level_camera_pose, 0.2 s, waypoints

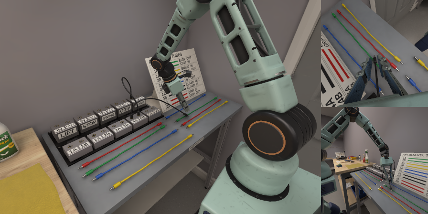R 144 446 748, 48 87 14, 28 0 -96, 20. Base. Camera 518, 2 52 85, 100 -4 0
R536611437548587514528500404020 B500500500

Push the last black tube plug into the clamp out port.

R536616438548587513525500403020
